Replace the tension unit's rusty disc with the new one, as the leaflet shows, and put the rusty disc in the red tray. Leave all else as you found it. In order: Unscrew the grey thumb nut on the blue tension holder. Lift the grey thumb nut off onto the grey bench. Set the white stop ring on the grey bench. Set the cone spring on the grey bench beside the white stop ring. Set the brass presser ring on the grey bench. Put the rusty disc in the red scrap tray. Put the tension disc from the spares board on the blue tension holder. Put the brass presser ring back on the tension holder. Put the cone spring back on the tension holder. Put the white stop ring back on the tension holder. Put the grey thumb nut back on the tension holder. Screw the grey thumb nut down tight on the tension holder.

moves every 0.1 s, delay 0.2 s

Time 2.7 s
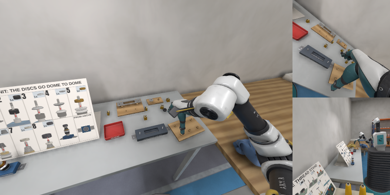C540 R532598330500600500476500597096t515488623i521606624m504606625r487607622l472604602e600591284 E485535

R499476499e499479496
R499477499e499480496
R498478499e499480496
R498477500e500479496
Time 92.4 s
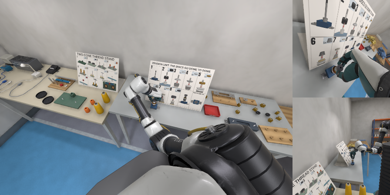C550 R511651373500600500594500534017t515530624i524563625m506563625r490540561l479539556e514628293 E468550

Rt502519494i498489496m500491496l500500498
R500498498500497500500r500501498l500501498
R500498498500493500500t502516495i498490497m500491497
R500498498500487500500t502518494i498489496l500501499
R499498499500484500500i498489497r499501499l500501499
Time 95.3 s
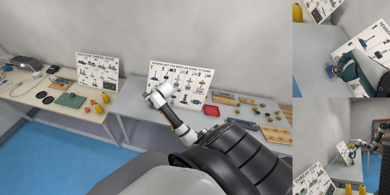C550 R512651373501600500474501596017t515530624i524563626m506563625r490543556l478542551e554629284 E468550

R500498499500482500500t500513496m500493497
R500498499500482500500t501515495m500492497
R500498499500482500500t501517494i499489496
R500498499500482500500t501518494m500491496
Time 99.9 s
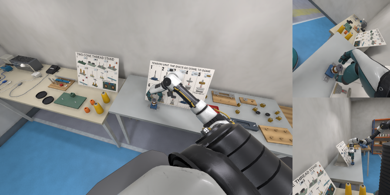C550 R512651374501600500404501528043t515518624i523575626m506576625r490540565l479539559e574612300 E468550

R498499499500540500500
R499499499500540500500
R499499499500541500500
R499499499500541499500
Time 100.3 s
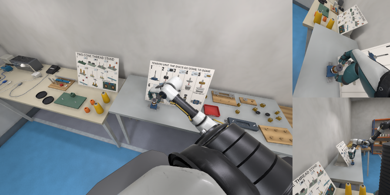C550 R512651374500600500432500574043t515518624i523575626m506576625r490540566l479539559e571619291 E468550

R498500499500541499500
R499500499500540499500
R499500500500540499500
R499499500499540499500
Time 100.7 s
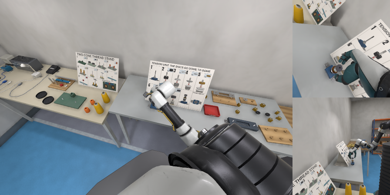C550 R512650373500600500482500598043t515518624i523575626m506576625r490540566l479539559e552630283 E468550

R499499500499541499500
R499499499499541499500
R498500499499540499500
R498500499499540500500
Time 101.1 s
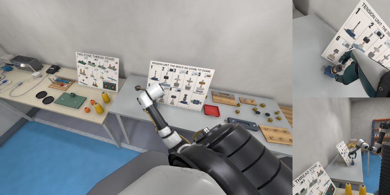C550 R512650373499600500537500593043t515518624i523575626m506576625r490540566l479539559e532634282 E468550

R498500499499540500500
R498499499500537499500
R498498499500529499500
R498499498500518500500
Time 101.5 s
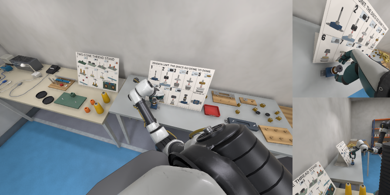C550 R512651373499600500580501560043t515518624i523575626m506576625r490540566l479539559e519631288 E468550

R498500498499508500500
R498500498
hold
R499498498500500500500
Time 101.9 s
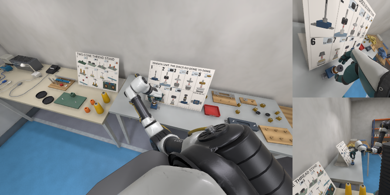C550 R511651373500600500594500534043t515518624i523575626m506576625r490540566l479539559e514628293 E468550

Rt500505500i500494500m500495500
hold
Ri500494500m500495500
Rt500504500i500494500m500495500
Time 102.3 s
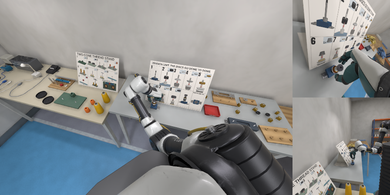C550 R511651373500600500594500534038t515520624i523572626m506573625r490540566l479539559e514628293 E468550

Rt500504500i500494500m500495500
Ri500494500m500495500
Rt500504500i500498500m500495500
Rt500504500m500495500
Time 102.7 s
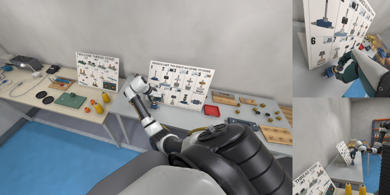C550 R511651373500600500594500534026t515525624i524565626m506567625r490540566l479539559e514628293 E468550

Rt500504500i500500499m500500499
Rt500504500
Rt500501500i500497499m500498499
Rt500507498i499493499m500492498r500500499l500500499
Rt501514496i499489498m499489497r500500497l500500497
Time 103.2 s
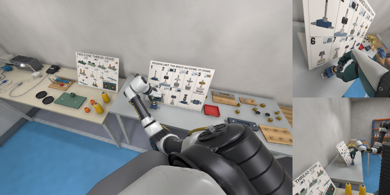C550 R511651373500600500594500534021t516529625i524565625m507566625r490540566l479539559e514628293 E468550

Rt501515495l501500497
Rt501516495i498490497m499490497r500500497
Rt501514495i498492497m500492497r500500497l501501497
Rt501513496
Rt501516495i498490497m500491496r500500497l500500498
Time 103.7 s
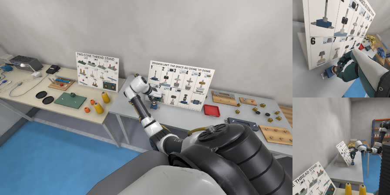C550 R511651373500600500594500534017t516531624i524562626m506563625r490540563l479539557e513628293 E468550

R499498499500496500500t501518494i498489497m500490496r500500497l500500498
R499498499500492500500t502519494l500500498
R499498499500487500500i498489496r500501497
R499498499500484500500l500501499
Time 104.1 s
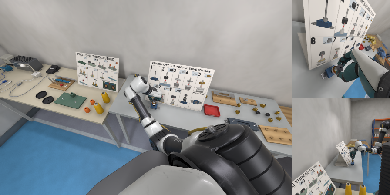C550 R511651373500600500593500536017t515531624i524563626m506563625r490540560l479539554e514628293 E468550

R499498499500482500500
R499498499501482500500
R499498499501481501500t500513496i499492497m500493497r499501499l500501499
R499498498500481500500t500515495i499491497m500492497
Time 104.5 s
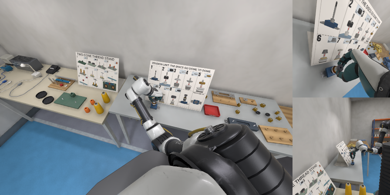C550 R511651373500600499584500553017t516531624i523562625m506563625r490541557l479540552e516630289 E468550

R499498499500482500500t500513496i499492498m500493497r500501499
R499498499500482500500t501515495i499491497m500492496r500502499
R499498499500482500500t501517494i498490497m500490496
R499498499500481500500
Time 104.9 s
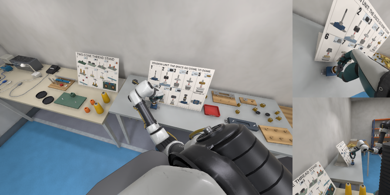C550 R511651373500600499568500573017t515531624i524563625m506563625r490542556l478541551e521632285 E468550

R499498499500481500500
R500498499500482500500
R500498499500482500500
R499497499500482500500
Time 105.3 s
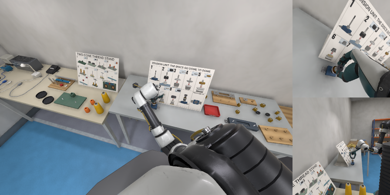C550 R511651373501600499547500588017t515530624i524562625m506563625r490543556l478541551e527633283 E468550

R499498498500482501500t501513497i499493498m500493498
R499498498500481501500
R499498498500482500500t501513496
R499498498500482500500t501515495i499491497m499491496
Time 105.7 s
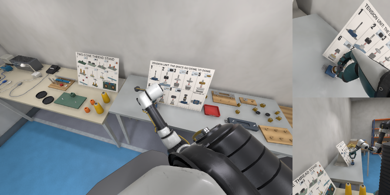C550 R511651373501600499524501597017t515530624i524562625m506563625r490543556l478541551e534634281 E468550

R499498498500482500500t501516495
R499498499500481500500t502518494i498489497m500490496
R499498499500482500500t502519493i498489496
R499498499500482501500m500490496
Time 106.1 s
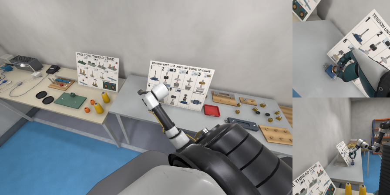C550 R511651373501600500499501600017t515531624i524562625m506563625r490543556l478541551e544633282 E468550

R499498499500482501500t501516495i498491497m500491496
R499497499500481500500t501513496i498493498m500493497
R499497499500481500500
R499497499500482500500
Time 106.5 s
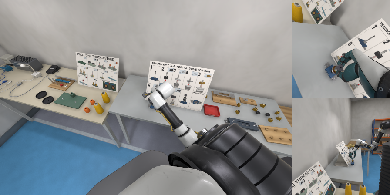C550 R511651373500600500474500597017t515531624i524562625m506563625r490543556l478541551e554629284 E468550

R500497499500482500500t501514496i499492497m500492497
R500497499500482500500t502515495i498491497
R500497499500481501500t502517494i498490496m499490496
R500497499500482501500t502519494i498489497m499489496
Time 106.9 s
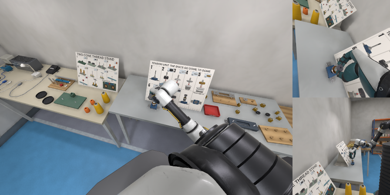C550 R512651373501600500450501587018t515530624i524562625m506563625r490543556l478541551e564624287 E468550

R500497499500482500500
R500497499500482500500m500490496
R499498499500481500500i498488496
R500498499500482500500
